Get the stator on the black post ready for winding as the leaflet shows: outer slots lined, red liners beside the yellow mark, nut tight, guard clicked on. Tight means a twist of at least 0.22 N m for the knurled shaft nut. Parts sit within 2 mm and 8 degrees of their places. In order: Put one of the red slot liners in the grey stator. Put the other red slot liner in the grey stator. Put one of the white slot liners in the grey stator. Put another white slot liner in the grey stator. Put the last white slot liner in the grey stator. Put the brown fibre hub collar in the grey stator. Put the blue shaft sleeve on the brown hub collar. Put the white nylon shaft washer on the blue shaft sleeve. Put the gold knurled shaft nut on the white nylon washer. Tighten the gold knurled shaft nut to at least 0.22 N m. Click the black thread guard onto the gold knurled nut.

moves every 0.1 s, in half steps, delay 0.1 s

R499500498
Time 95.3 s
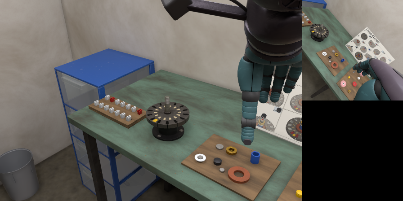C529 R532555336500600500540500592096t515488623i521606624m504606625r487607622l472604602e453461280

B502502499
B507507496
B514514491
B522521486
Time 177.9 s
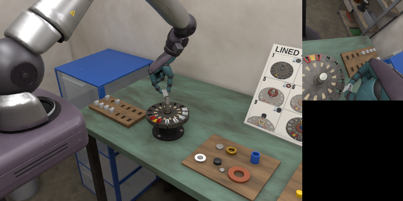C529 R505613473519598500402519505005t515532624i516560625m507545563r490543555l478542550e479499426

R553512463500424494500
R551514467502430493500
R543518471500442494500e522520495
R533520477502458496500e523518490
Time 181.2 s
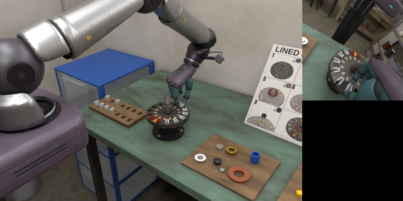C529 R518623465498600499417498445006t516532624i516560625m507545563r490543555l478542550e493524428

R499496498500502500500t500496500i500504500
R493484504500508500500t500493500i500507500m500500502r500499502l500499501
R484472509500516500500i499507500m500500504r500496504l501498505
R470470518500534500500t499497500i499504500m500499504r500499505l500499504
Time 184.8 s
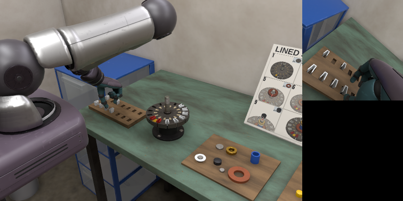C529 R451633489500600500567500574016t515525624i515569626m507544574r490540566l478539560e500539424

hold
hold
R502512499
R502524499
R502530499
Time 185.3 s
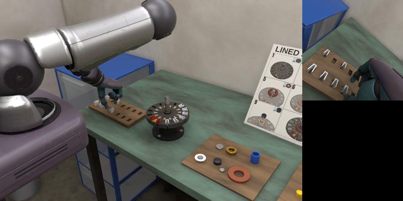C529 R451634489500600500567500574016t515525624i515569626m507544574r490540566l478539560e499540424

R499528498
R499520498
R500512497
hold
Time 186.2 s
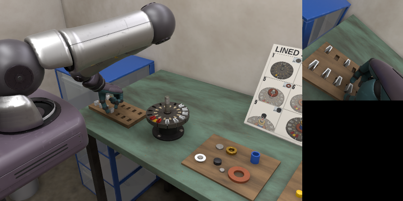C529 R451639489500600500567500574013t515527624i515566626m507544574r490540566l478539560e499543425

Rt500504500i501494500
R502500499t500504500i501494500
R502494499500502500500t500504500i501496500
R502476499t501505499i501494498m500500499l501500499e505490493
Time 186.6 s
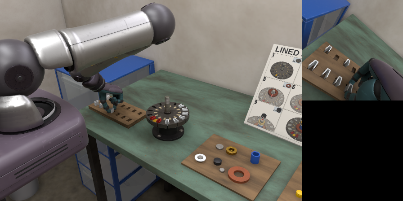C529 R451639489500600500568500574007t515531625i516561626m507544575r490540566l478539560e499543426

R505452496500504500500t501510497i502489496m500500497r500500497l501500497e508472488
R518428493498518501500t501515495i502485494e510460481
R532414488500536503500i502486495m500500497r500500497e509454479
R545422485498556504500t501516495i502485495m500500497r500500497l501500497e507466481
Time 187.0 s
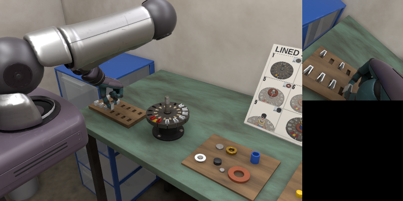C529 R453632489500600500572500570005t515532625i516559625m507544572r490540563l479539557e500540424

R554436480497570505500m500500497e505476485
R557454480495578507500m500500497r500500497e505492490
R560466480495580507500t502515495m500500497r500500497l500500498e505500493
R560474480497582505500e506508495
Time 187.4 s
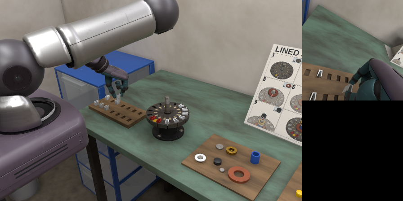C529 R461622486496600499592504538005t515532624i516559626m507544568r490540560l479539555e501535421

R558480479497582505500m500500497r500501497l500501498e508514493
R557482477498582507500e509514489
R556484479500580506500m500500497l500501499
R558484479500580506500e502488493
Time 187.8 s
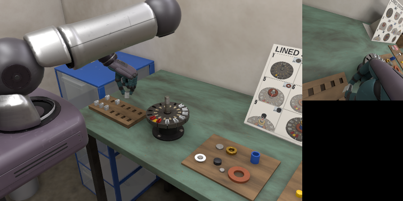C529 R471619483492600500599508493005t515532624i516559626m507544565r491541557l479540552e502537420

R558486479500580506500m500501498r499501499l500501499e500480494
R560488478502582506500e499462490
R559490476502582506500e504476486
R559492476504582505500
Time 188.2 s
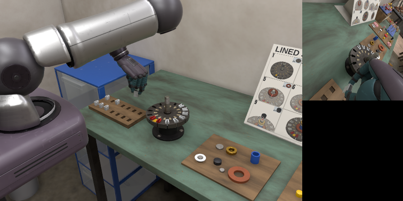C529 R480617481490599505586511451005t515532624i516559626m507545563r490542556l479541551e503534418

R556492476504580505500r500502499l500501499e510490478
R554494477504580505500e507484481
R556494479505580503500
R556496479505582503500
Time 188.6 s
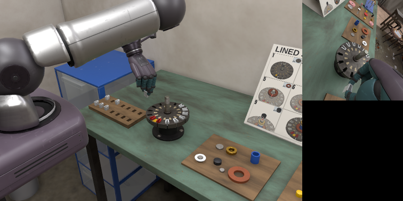C529 R489616477491599512556515418005t515532624i516559626m507545563r490543556l478542551e504532415

R556496479505582503500
R556498476507580502500
R556500476507580502500
R557502475508580501500
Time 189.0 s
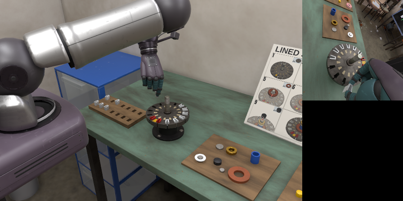C529 R498616474497598518514518403005t515532624i516559626m507545563r490543556l478542550e506532410

R557504477508580501500
R556508479507576499500
R550510481504570499500e515524469
R539512485504556499500
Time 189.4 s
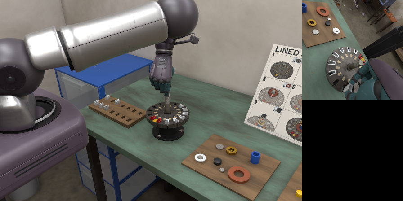C529 R508617471506597522471522407005t515532624i516559626m507545563r490543556l478542550e509534404

R529514488504540499500
R519510492
R509506495502510499500
R503502497500504500500
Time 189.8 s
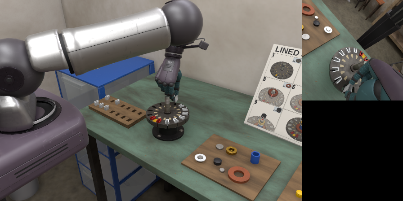C529 R513619470511597522452524416005t515532624i516559626m507545563r490543556l478542550e511537400

hold
hold
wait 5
R497502500
R496506498
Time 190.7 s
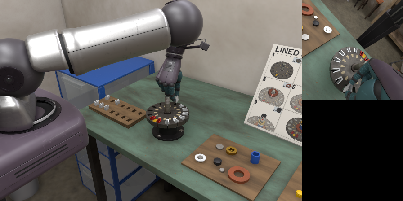C529 R513619470511597521451524416005t515532624i516559626m507545563r490543556l478542550e511537400

R495508497
R495508494
R495506491
R494504490
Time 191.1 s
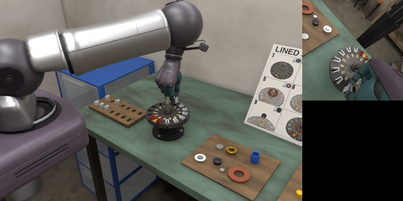C529 R513620469511597521451524416005t515532624i516559626m507545563r490543556l478542550e511538400

R494502490496500501500
R495502494491500505500
R500502500482500510500t503515496
R502504506475500514500
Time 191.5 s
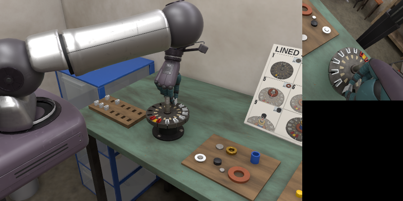C529 R512621468510598520450522416005t515532624i516559626m507545563r490543556l478542550e511538400

R503506510472500516500
R502508511472500516500e469528574
R502510509479500513500e472522563
R502510506485500507500e476512552
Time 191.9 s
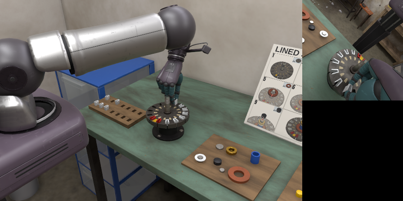C529 R512622469502600506449506414006t516532625i516559626m507545563r490543556l478542550e508542410

Re485504531
R500504500496500501500
hold
hold
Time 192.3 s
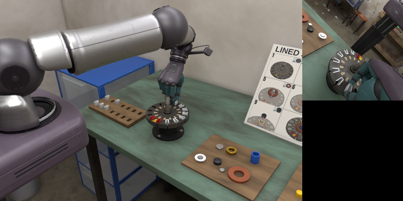C529 R513623470499600499449498414006t516532625i516559626m507545563r490543556l478542550e505543415

hold
Rt501512496i502489496
Rt500504499i500496499
R500498497500498500500t500499500i500501500
R499496498t500497500i500503500
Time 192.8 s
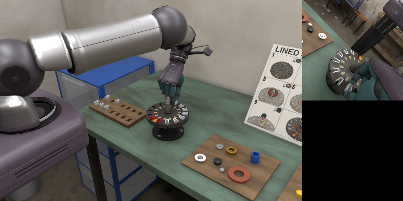C529 R513623470499600498449498414006t516532625i516559626m507545563r490543556l478542550e505543416

R493484501500492500500t500495500i499505500e494482505
R484472506500484500500t500492499i500509499m500498503r500498504l500498504e487464516
R470470515502464499500t499496500i499507500m500499503l501497504
R457478524502446499500i500504500m499499507r500498507l500499504
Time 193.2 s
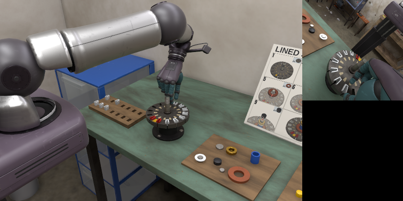C529 R512621470499600498454498411016t516525624i515567625m507544565r490542557l478541552e504541417

R449488530500432500500m499500506l500500502e462458548
R446492533500424500500t500501500i500499500m500501505r500500502l500500502e459458548
R446496533500422500500m500501503r500500502e460460545
R446498533500420500500m500500502r500499503l500500502
